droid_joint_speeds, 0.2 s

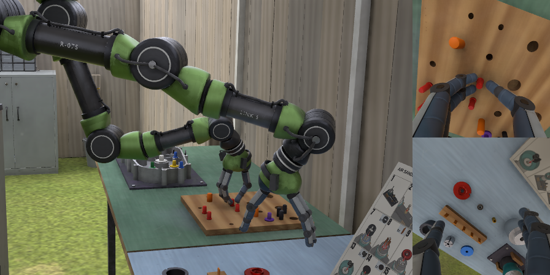R joints 3 73 3 11 -114 18, 707 -237 133, 0 -1 -100, 94 -34 0, 126, tips 0 -75 146, 12 74 147, -12 74 147. L joints 2 14 94 -19 -78 -148, 587 266 42, -7 -4 -100, 82 57 -8, 15, tips 0 17 145, 12 -15 147, -12 -16 147. Torso joints 655. Base. Camera 668 -1392 567, -10 97 -20, 99 11 3

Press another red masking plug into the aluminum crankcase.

[0.00, 0.00, 0.00, 0.00, 0.00, 0.00, 0.00, 0.000, 0.000, 0.000, 0.000, 0.000, 0.000, 0.000, 0.000, 0.000, 0.00, 0.00, 0.00, 0.00, 0.00, 0.00, 0.95, 0.000, -0.019, 0.000, 0.000, 0.017, 0.000, 0.000, 0.017, 0.000, 0.000, 0.000, 0.000, 0.00]
